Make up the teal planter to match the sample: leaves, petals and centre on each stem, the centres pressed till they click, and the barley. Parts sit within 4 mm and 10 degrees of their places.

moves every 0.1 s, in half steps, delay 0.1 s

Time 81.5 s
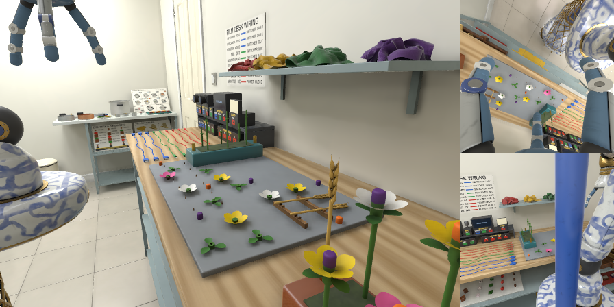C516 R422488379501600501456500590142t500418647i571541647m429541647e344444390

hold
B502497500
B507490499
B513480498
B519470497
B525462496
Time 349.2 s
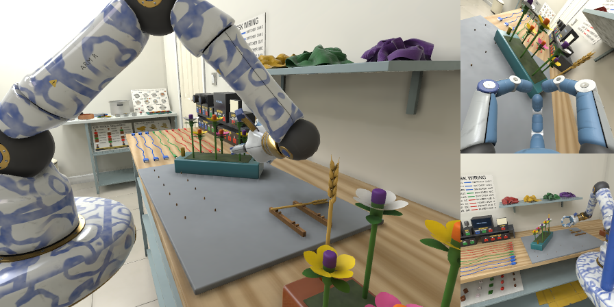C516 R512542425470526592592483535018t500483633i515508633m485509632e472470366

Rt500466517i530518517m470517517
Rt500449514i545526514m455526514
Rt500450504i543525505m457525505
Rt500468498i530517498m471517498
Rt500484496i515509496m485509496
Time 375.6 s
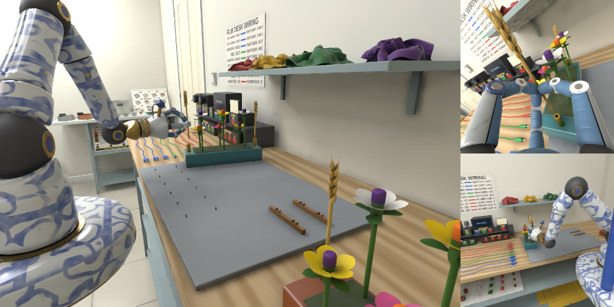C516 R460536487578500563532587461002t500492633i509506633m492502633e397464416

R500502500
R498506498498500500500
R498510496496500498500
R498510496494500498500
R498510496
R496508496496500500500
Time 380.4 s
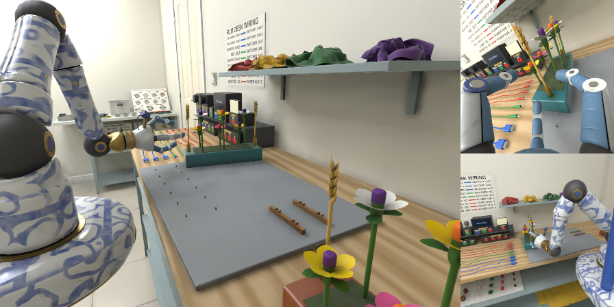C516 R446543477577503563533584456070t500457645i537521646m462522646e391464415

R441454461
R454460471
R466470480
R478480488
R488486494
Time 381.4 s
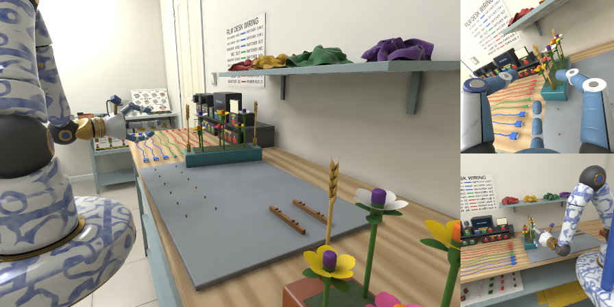C516 R433533469578503563533584456070t500457645i537521646m462522646e389455402

hold
hold
hold
hold
hold
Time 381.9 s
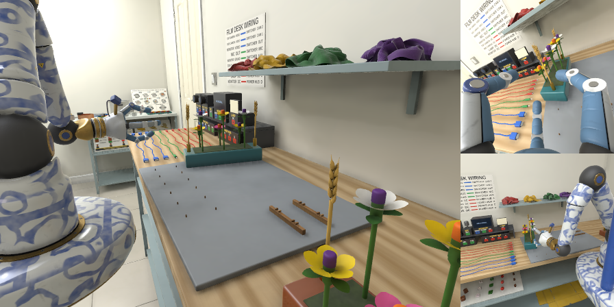C516 R433533469578503563533584456070t500457645i537521646m462522646e389455402

done
